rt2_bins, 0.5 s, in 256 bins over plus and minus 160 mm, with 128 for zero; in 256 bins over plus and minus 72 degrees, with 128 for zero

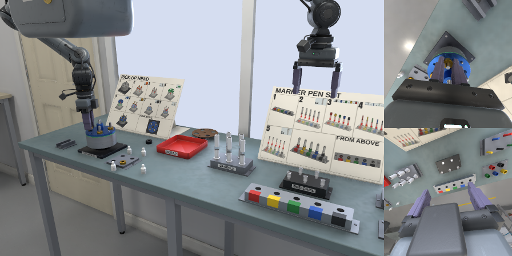R 434 -484 316, 0 0 -100, 0 -100 0, 94. L 215 352 114, 0 0 -100, 81 58 0, 21. Base. Camera -445 -729 496, 74 59 -32, 62 -79 -2

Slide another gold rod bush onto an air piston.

0 128 128 128 128 128 128 0 128 128 121 128 128 128 156 128 128 128
